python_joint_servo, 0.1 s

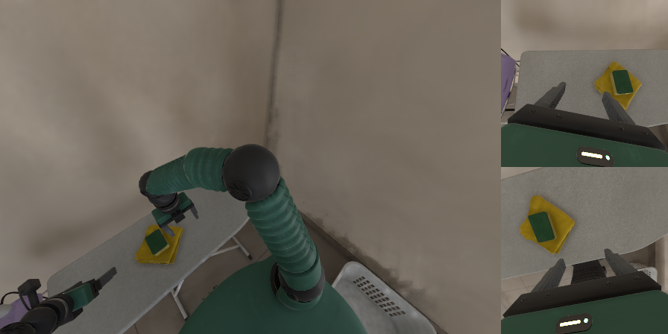R joints -4 24 21 104 -10 54 29, 455 -47 210, -1 0 -100, -1 -100 0, 90. L joints 68 25 55 133 16 4 -55, 497 254 185, 54 -18 -82, -31 -95 0, 84. Torso joints 716. Base. Head -43 49. Camera 90 -51 841, 48 -45 -75, -68 -73 0
right.servo_j([-0.066, 0.417, 0.365, 1.814, -0.178, 0.948, 0.513])
right.gripper.move(0.090)
left.servo_j([1.192, 0.438, 0.957, 2.318, 0.276, 0.068, -0.961])
left.gripper.move(0.084)
torso.move(0.716)
base.move(0.000, 0.000, 0.000)
head.move(-0.751, 0.851)

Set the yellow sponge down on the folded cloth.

finish()
